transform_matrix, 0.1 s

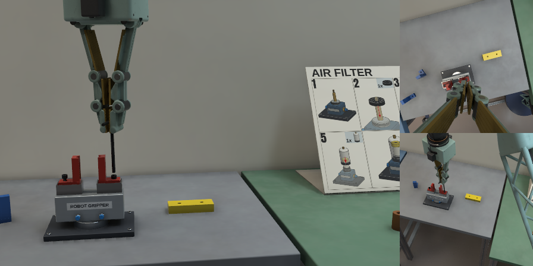R 623 -575 197, 0 0 -100, -92 40 0, 4. Camera 597 257 336, -15 -97 -20, -99 15 0
matrix: -0.396 -0.918 -0.003 0.623 -0.918 0.396 0.000 -0.575 0.001 0.002 -1.000 0.197; gripper: 0.004

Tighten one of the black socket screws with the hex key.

matrix: -0.077 -0.997 -0.002 0.623 -0.997 0.077 -0.001 -0.575 0.002 0.002 -1.000 0.195; gripper: 0.000
